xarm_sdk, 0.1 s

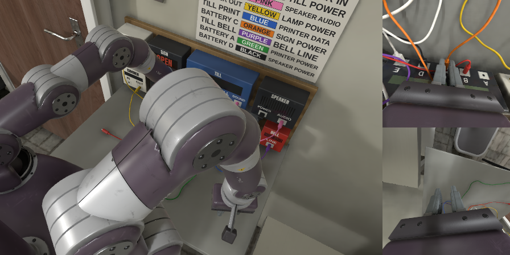R 271 -282 207, 13 6 -99, -43 90 0, 24. L 626 66 61, 37 -1 -93, 0 100 -1, 11. Base. Camera -50 -307 896, 57 26 -78, 48 -87 6
right.set_servo_cartesian([271.4, -281.6, 206.7, 179.9, 8.0, -154.8])
right.set_gripper_position(217)
left.set_servo_cartesian([626.2, 65.5, 61.3, -179.4, 21.7, -179.8])
left.set_gripper_position(100)
base.move(0.0, 0.0, 0.0)

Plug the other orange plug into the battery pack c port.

right.set_servo_cartesian([270.8, -281.4, 206.8, 180.0, 8.0, -154.8])
left.set_servo_cartesian([592.1, 65.8, 61.6, -179.9, 17.6, -179.4])
left.set_gripper_position(0)
